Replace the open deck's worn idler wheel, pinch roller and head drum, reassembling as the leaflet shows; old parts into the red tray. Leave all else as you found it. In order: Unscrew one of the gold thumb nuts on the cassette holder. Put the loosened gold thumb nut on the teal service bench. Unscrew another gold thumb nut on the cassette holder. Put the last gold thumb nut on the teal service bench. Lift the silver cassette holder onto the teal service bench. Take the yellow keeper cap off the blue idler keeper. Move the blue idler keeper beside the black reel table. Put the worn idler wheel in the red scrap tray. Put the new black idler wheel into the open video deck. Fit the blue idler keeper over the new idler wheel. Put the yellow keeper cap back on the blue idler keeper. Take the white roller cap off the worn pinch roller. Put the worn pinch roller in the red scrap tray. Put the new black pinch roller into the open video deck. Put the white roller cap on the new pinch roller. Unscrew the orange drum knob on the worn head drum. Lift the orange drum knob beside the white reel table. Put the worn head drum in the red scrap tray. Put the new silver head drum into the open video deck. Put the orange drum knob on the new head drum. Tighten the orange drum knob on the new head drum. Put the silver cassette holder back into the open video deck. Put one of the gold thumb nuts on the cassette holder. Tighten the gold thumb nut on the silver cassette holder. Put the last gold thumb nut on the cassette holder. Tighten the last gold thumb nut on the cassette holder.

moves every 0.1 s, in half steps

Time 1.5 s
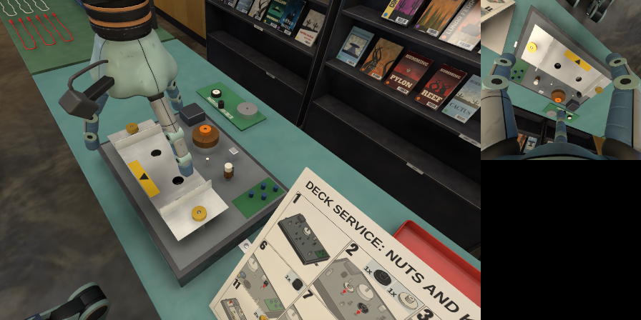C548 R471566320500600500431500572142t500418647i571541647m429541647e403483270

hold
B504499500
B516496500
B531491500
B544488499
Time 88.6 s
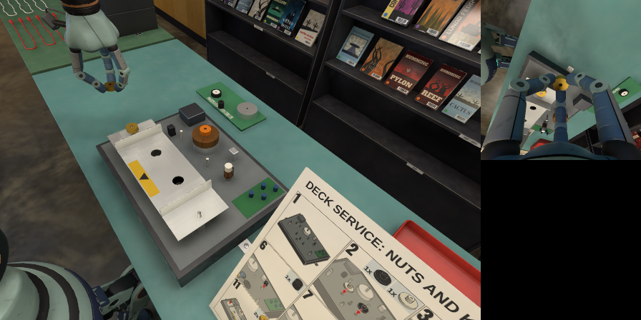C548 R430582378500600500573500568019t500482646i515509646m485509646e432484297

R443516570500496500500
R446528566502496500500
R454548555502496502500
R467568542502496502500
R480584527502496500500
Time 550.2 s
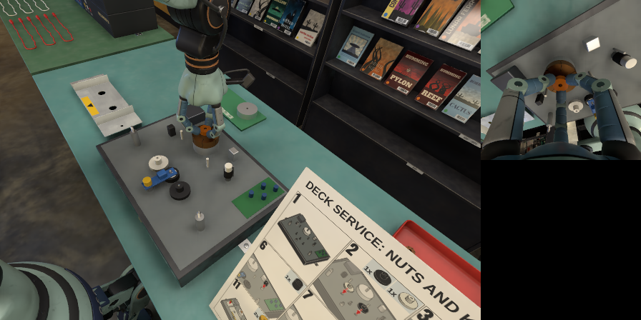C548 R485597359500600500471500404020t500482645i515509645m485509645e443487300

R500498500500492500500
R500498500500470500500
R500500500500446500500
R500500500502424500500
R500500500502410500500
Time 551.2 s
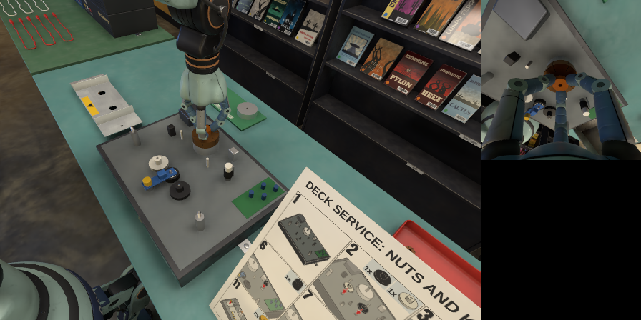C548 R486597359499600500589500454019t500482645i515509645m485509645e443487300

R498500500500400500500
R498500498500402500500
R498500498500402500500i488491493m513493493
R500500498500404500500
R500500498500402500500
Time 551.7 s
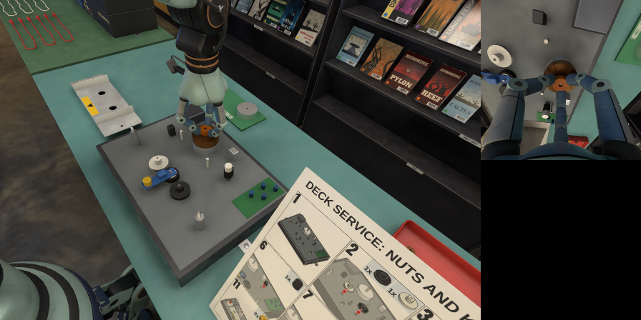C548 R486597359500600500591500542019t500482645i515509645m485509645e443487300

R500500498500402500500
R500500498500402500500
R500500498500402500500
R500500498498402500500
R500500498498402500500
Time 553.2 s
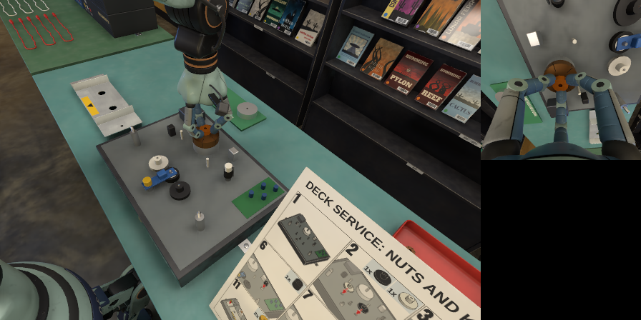C548 R485596359500600500400500494019t500482645i515509645m485509645e442487300

R502500500500406500500
R502500500500420500500
R502500500500442500500
R502500500500472500500
hold
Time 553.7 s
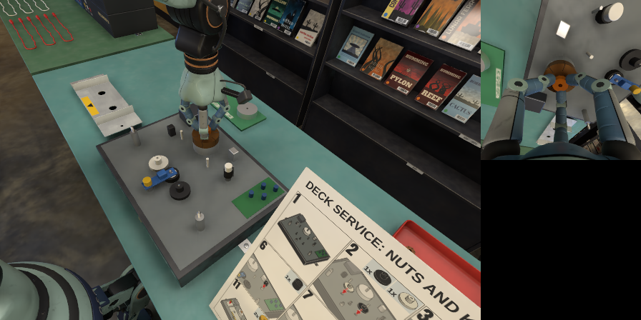C548 R485596359500600500417500444019t500482645i515509645m485509645e443487300

hold
Rt500508497i490491494m511493494
Rt500504499i495496498m505497498
Rt500499500i501500500m499500500
Rt500498500i502501500m498501500
Rt500498500i502501500m498501500
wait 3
R498498500
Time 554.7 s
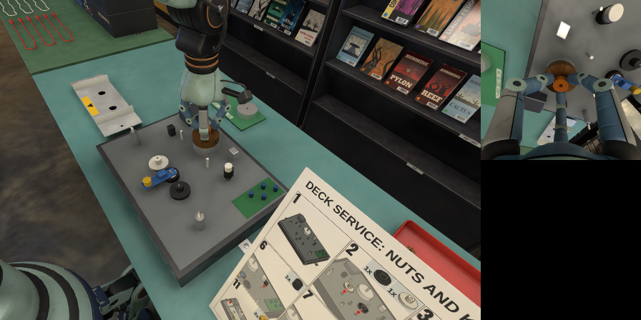C548 R486596359500600500417500444025t500479646i517510645m482511645e443487300

R500498500500518500500
R500498500500544500500t500499500i502501500
R500500500500572500500t500498500i503501500m498501500
R500500500500592500500
R500500500500600500500i502501501m498501501
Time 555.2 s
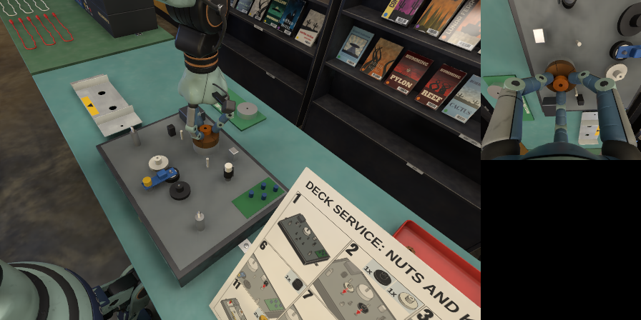C548 R486596359500600500400500500029t500477646i520511645m481512645e442487300

R500500500500604500500t500498501
R500500500500604500500i501501501
R500500500500606500500m499500501
R500500500500604500500m499500500
R500500500500604500500
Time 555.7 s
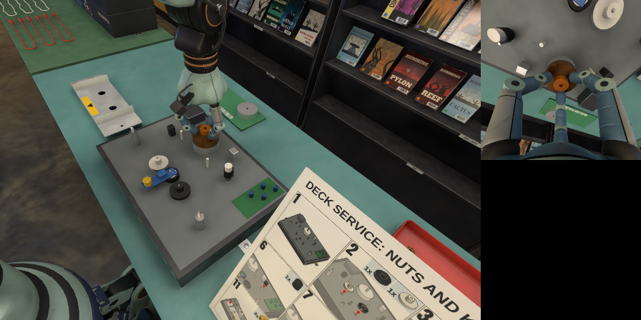C548 R486596359501600500445500584032t500476647i521512646m479512647e442487300

R500500500500604500500
R500500500500604502500
R500500500500606502500
R500500500500604500500
R500500500500602500500
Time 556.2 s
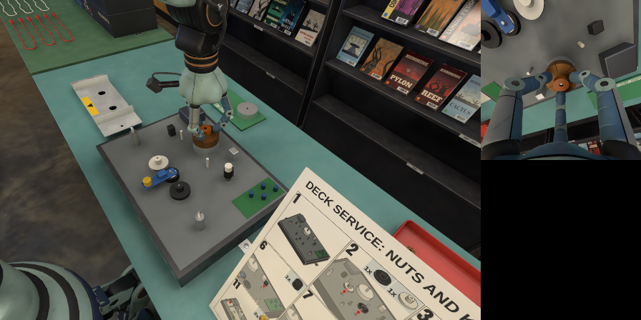C548 R485596359500600500539500592032t500476647i521512646m479512646e443487300

R500500500500602500500
R500500500500606500500
R500500500500606500500
R500500500500602500500
R502500500500604500500
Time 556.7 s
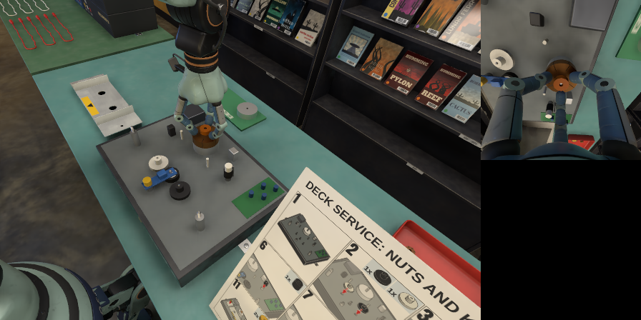C548 R485596359500600500598500518032t500476647i521512646m479512646e443487300

R502500500500606500500
R500500500500604500500
R500500500500604500500
R500500500500604500500
R500500502500604500500
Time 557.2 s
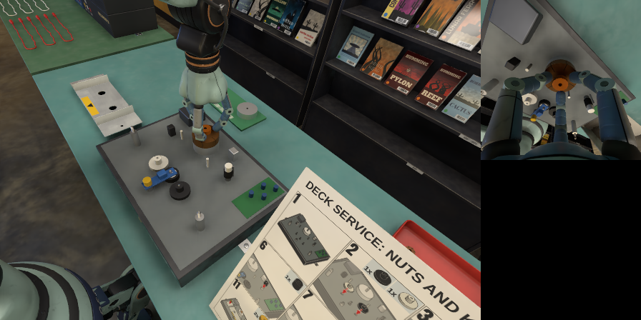C548 R486596359499600500570500428032t500476647i521512646m479512646e443487300

R498500502500606500500
R498502500500606500500
R500502500500602500500
R500500500500590498500
R500500500500574498500
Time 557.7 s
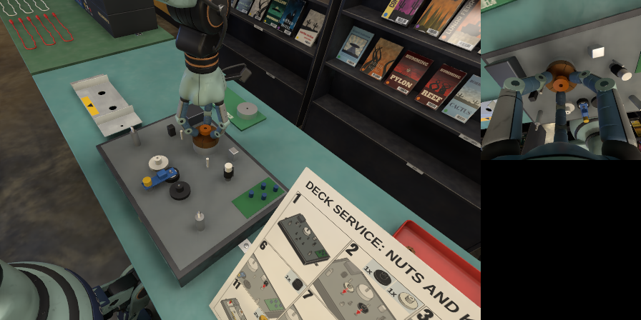C548 R486596360500600500485500401032t500476647i521512646m479512646e443487300

R500500500500546500500
R500500500500518500500
hold
R500500500500500500500t500502500i498499500m502499500
Rt500503499i497498499m503499499
Rt500501500i499499500m501500500
Rt500503499i497498499m503498499
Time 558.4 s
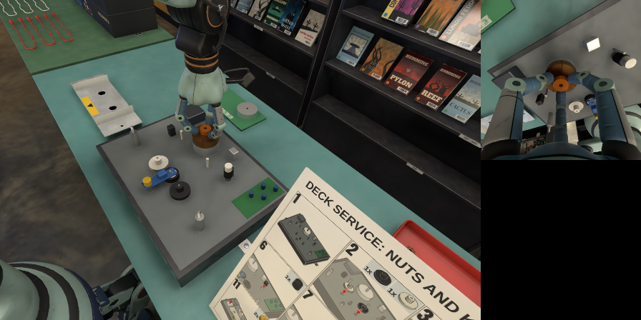C548 R486596360500600500471500404028t500478646i519511646m481511646e443487300

R498500498t500500501i500500501m500500501
Rt500503499i497498499m503498499
R500500500t500500501i500500501m500500501
Rt500502500i499499500m501499500
Rt500504501i497498501m503498501
Rt500505500i496498500
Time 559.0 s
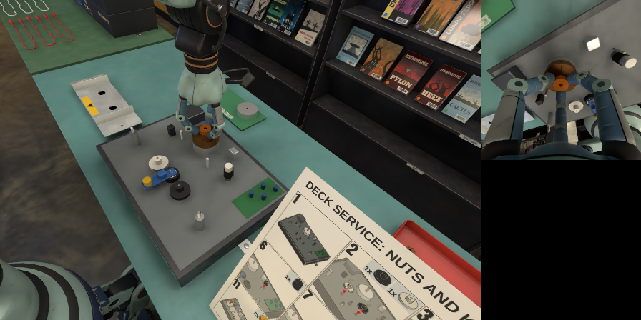C548 R485596359500600500471500404024t500480647i517510647m482510646e443487300

Rt500500499i495498500m504498500
Rt500504497i495497497m505497497
Rt500510495i489493493m511494493
Rt500515494i484490490m516491490
Rt500514494i484491491
hold
Rm515491492
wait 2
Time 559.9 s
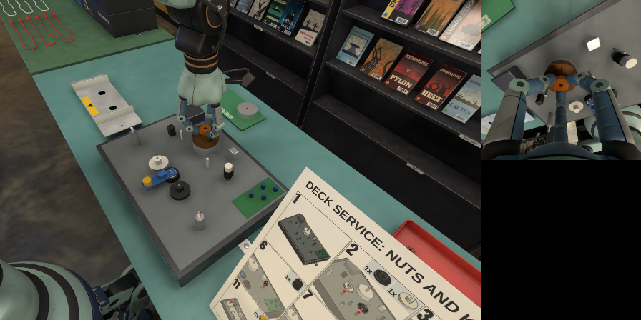C548 R485596359500600500471500404019t500483646i515509646m484509646e443487300

R500500500500476500500
R500500500500448500500
R500498500500426500500
R500500500500412500500i485489491
R500500500500404500500
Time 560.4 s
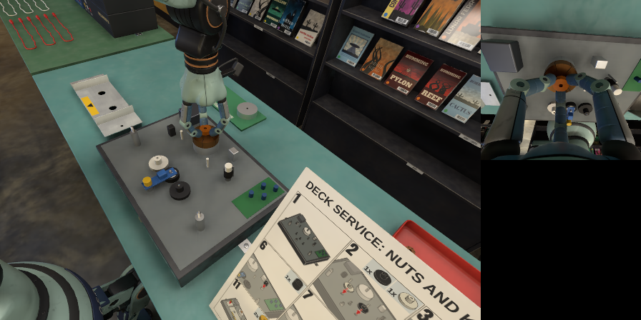C548 R485596359500600500531500405019t500483646i515509646m484509646e443487300

R500498500500404500500
R500498500500402500500
R500498500500402500500
R500498500500402500500
R500498500500404500500
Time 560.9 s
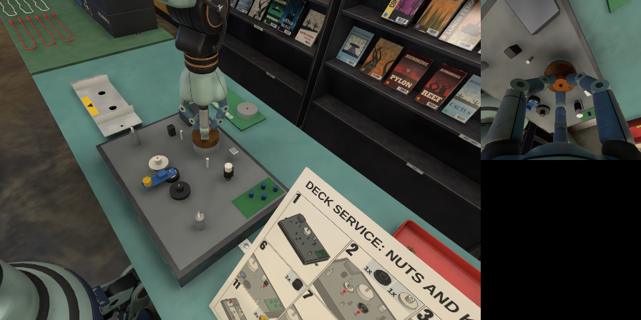C548 R485596359500600500594500467019t500483646i515509646m484509646e443487300

R500500500500402500500
R500500500500402500500
R500500500500404500500i486488491m516492492
R500500500498402500500
R500500500498402500500
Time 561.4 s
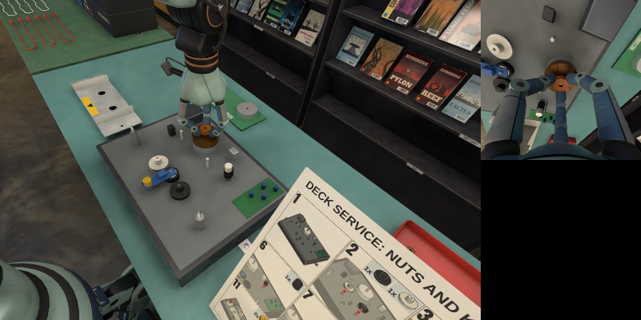C548 R486596359500600499583500555019t500483646i515509646m484509646e443487300

R500500500500402500500
R498500498500402500500
R498500500500404500500
R500500500500402500500
R500500500500402500500
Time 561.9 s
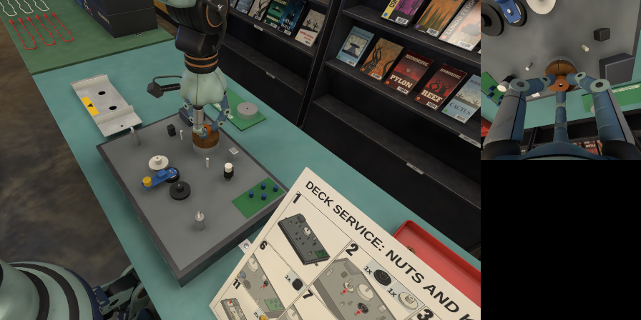C548 R486596359500600500506500600019t500483646i515509646m484509646e443487300

R500500500500402500500
R500500500498402500500
R500500500500402500500
R500500500500404500500
R500500498500402500500
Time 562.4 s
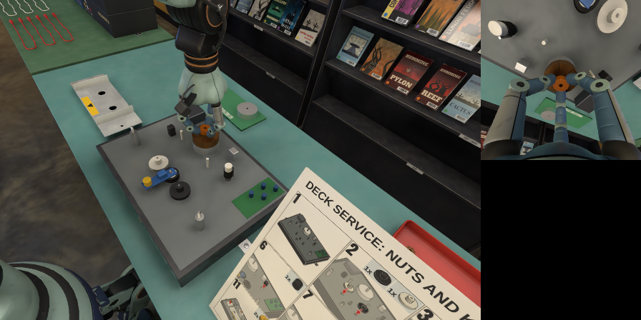C548 R486596359500600500425500566019t500483646i515509646m484509646e443487300

R500500500500402500500
R500500500500400500500
R500500498500402500500
R500500498500402500500
R500500500500406500500
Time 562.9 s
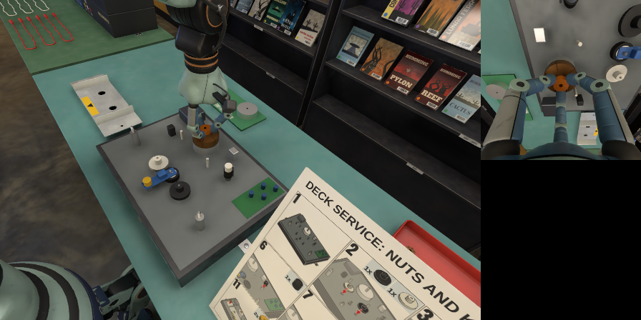C548 R486596359500600500402500480019t500483646i515509646m484509646e443487300

R500498500500418500500
R500498500500438500500
R500496500500464500500
hold
R500496500
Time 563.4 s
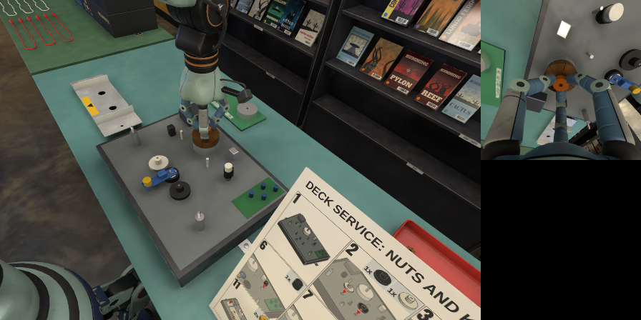C548 R485596360500600500417500444019t500483646i515509646m484509646e443487300

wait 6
R500500500
hold
hold
hold
R500500500
hold
hold
hold
Rt500508496i490491494m511494494
Rt500502499i497497498m503498498
Rt500499500i501501500m499501500
Rt500497500i503502500m497502500
Rt500495500i505503500m496503500
Rt500495500m495503500
Rm497501500
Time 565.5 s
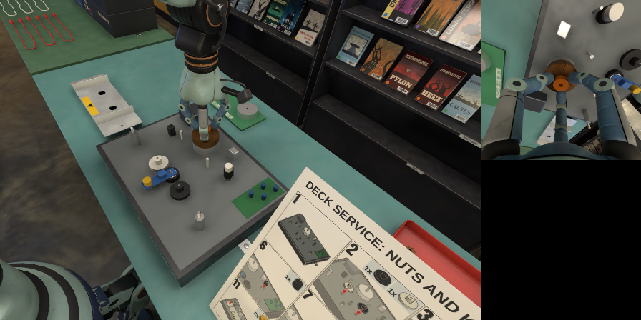C548 R485596360500600500417500444030t500477646i520512646m480512646e443487300

hold
hold
R500496500
R500494498500506500500
R500496498500528500500
R500498500500554500500
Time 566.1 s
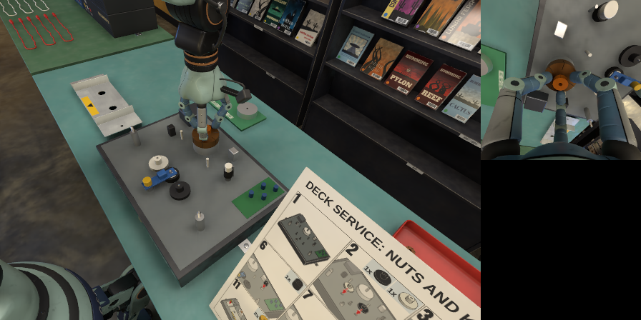C548 R485595359500600500412500452033t500476646i521512647m479512646e442487299

R500500500500580500500
R500500500500598500500
R500500500500604500500
R500500500500604500500
R500500500500604500500
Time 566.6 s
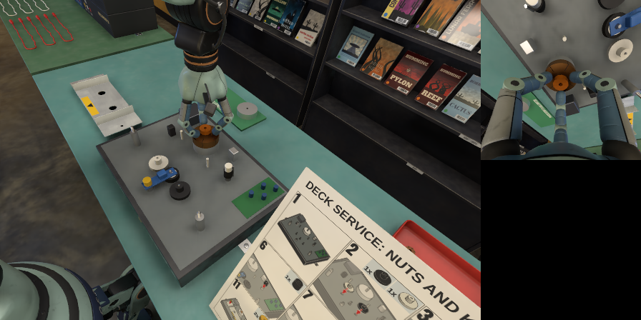C548 R485595359500600500407500537033t500476646i521512647m479512646e442487299

R500500500500604500500
R500500500500604500500
R500500500500604500500
R500500500500602500500
R500500500500604500500
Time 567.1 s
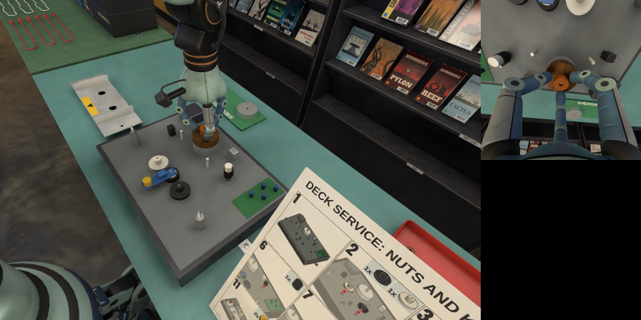C548 R485595359501600500479500598033t500476646i521512647m479512646e442487299

R500500500500604500500
R500500500500604502500
R500500500500604502500
R500500500500604500500
R500500500500604500500
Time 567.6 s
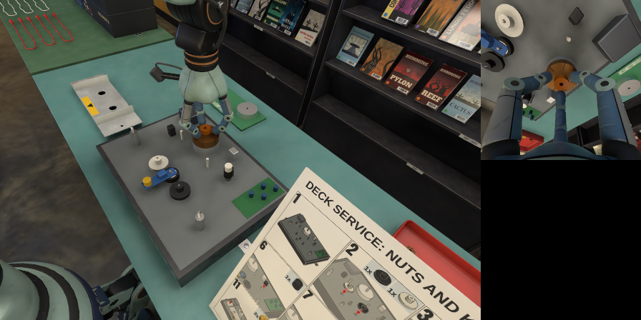C548 R485595359500600500570500571033t500476646i521512647m479512646e442487300

R500500500500604500500
R500500500500604500500
R500500500500604500500
R500500500500604500500
R500500500500604500500
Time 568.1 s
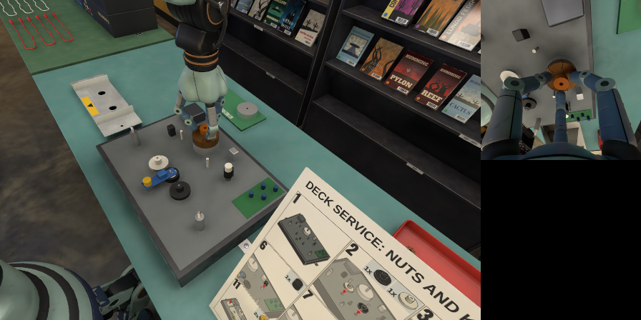C548 R485595359499600500598500481033t500476646i521512647m479512646e442487300

R500500500500604500500
R500500500500606500500
R500500500500604500500
R500500500500604500500
R500500500500604500500
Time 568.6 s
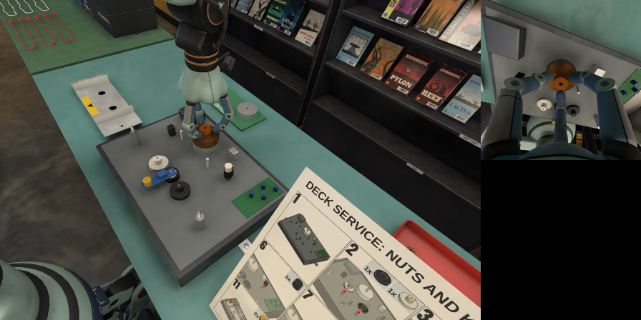C548 R485595359499600500538501408033t500476646i521512647m479512646e442487299

R500500500500600500500
R500500500500584500500
R500500500500566500500t500501500i499499500m501500500
R500502500500534500500t500504499i495497498m505498498
R500504500500510500500t500503500i497498500m503499500
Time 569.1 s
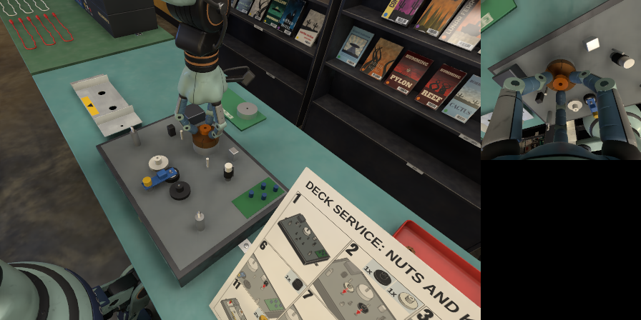C548 R485596359500600501472501404030t500477646i520511646m480512646e442487299

Rt500504499i494497498m505497498
Rt500499501i501501501m498501501
Rt500504499i496498499m504498499
Rt500508497i491495496m509495496
Rt500510496i489493495m511493495
hold
Ri490494495m510494496
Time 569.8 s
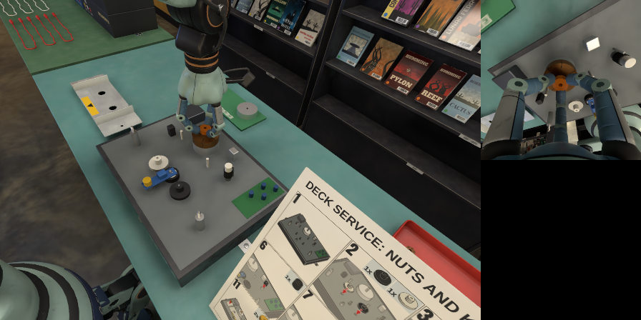C548 R485596359500600501471501404020t500481646i515509645m484509645e442487300

hold
hold
R500500500500476498500t500509497i489494495m511494495
R500500500500448498500t500509496
R500500500500426500500i489493494m512494494
R500500500500410500500t500509496i489492494
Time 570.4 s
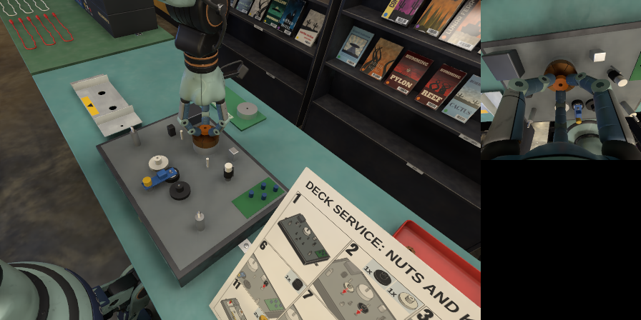C548 R485596359500600501514501401020t500482646i515509645m484509645e442487299

R500500500500404500500t500510495i488492493m513494493
R500500500500402500500t500511495i487491492m514493492
R500500500500402500500
R498502500500402500500m514493493
R498500500500402500500
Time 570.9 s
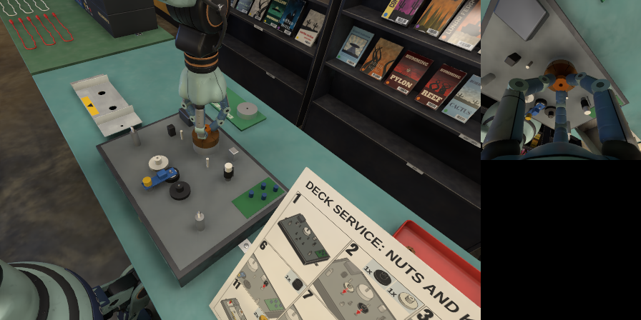C548 R485596359500600500587500451020t500482645i515509645m485509645e442487300

R498500500500404500500
R500500500500404500500
R500500500500402500500
R500500500498402500500
R498500500498404500500
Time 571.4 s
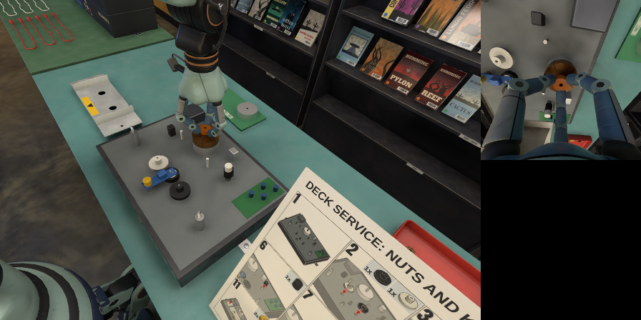C548 R485596359500600500592500540020t500482645i515509645m485509645e443487300

R498502500500402500500
R500502498500404500500
R500500498500400500500
R500500500500402500500
R500500500500402500500
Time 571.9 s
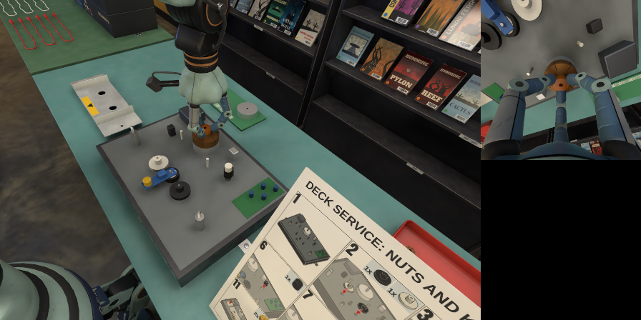C548 R486596359500600500525500597020t500482645i515509645m485509645e442487300

R500500500500402500500
R500502500500402500500
R500500500498404500500
R500500500498402500500
R500502500500400500500
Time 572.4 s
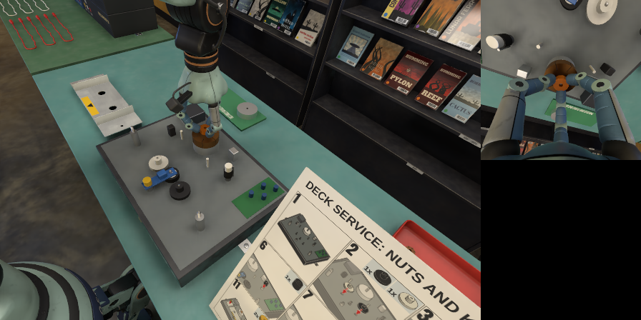C548 R486596359500600500437500578020t500482646i515509645m485509645e443487300

R500500498500402500500
R500500500500404500500
R500502500500404500500
R500502500500402500500
R500500500500402500500
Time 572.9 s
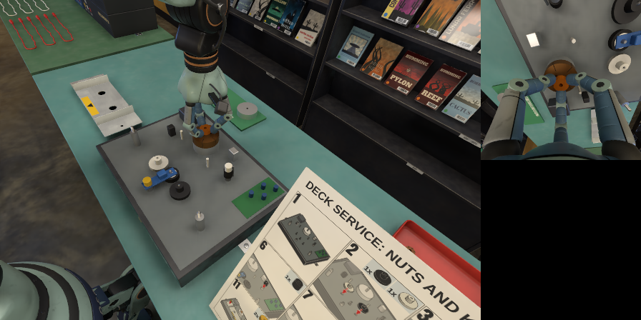C548 R486596359500600500400500497019t500482645i515509645m485509645e443487300

R500500500500406500500
R500500500500420500500
R500500500500438500500
R500498500500464500500
hold
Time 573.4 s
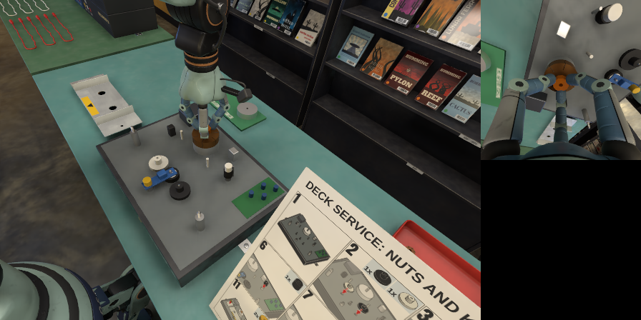C548 R485596359500600500417500444020t500482646i515509645m485509645e442487300

hold
hold
hold
Rt500510495m515493492
hold
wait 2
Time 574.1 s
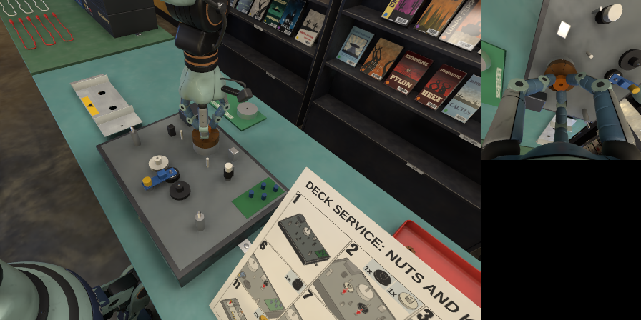C548 R485596359500600500417500444020t500482645i515509645m485509645e442487300

R500498500
R500494500
R500492500
R498492500
R498494500t500506498i491494496m509496496
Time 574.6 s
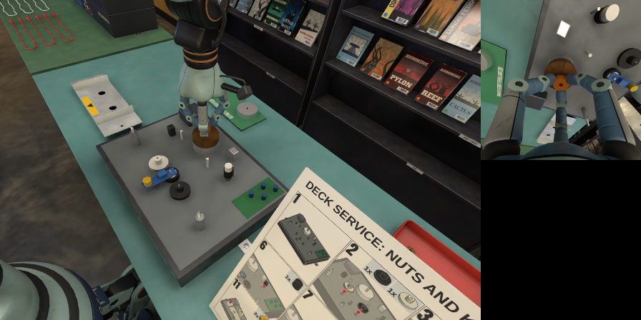C548 R485594359500600500417500444020t500482646i515509645m485509645e442486299

R500494500
R502492500
R502492500t500507497
hold
R500498500
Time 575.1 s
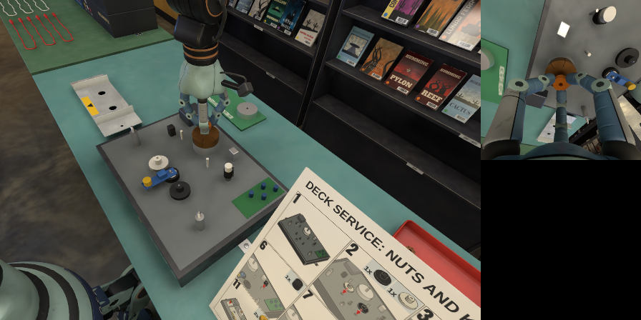C548 R486593359500600500417500444020t500481646i516508646m485510645e441486298

hold
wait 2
Rt500505498i492496496m506496497
Rt500504498i493497497m505497498
Rt500503498i494498497m504498498
Rt500503499i495498498m503498499
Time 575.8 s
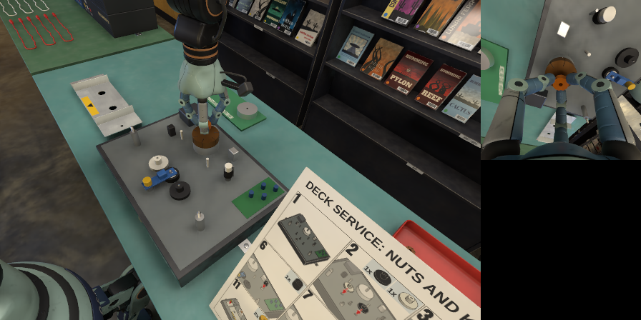C548 R485592359500600500417500444021t500481646i516509646m484510645e441486298

Rt500502499m503499499
Ri496498498
Rm503499498
Rm503499499
Ri497498499m502499499
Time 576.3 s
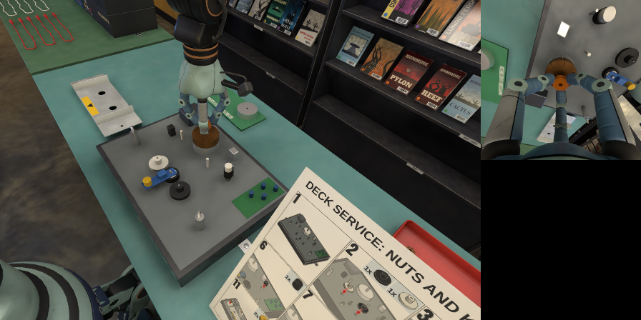C548 R485592359500600500417500444022t500481646i516509646m484510646e441486298

hold
R500496500
R498494500500504500500t500502500
R496494498500510500500
R492494499500516500500
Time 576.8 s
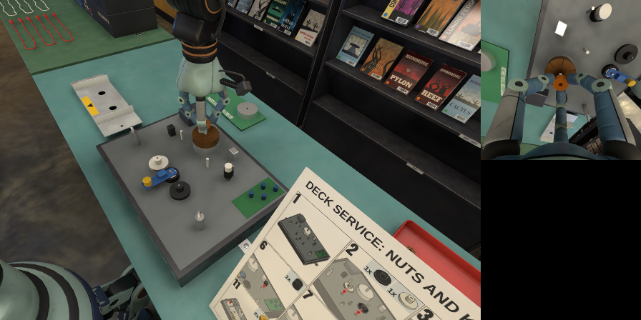C548 R485591359500600500414500448022t500480647i516509646m484510646e441486298

R486496499500520500500
R482500499500520500500
R480500499500522500500
R476500498500524500500
R476502496500524500500
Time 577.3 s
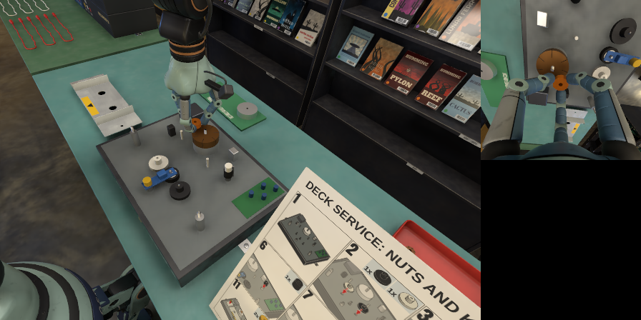C548 R479591359500600500405500468022t500481647i516509646m484510646e439485296

R476502498500526500500
R476502498500528502500
R474500498500528502500
R474500498500528500500
R474502498500528500500
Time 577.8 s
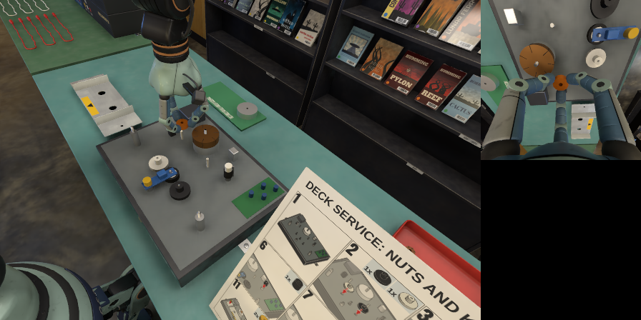C548 R472592358500600500400500493022t500481647i516509646m484510646e437484293

R474502498500528500500
R474500496500526500500
R474500496500526502500
R474502498500526502500
R474504498500524500500
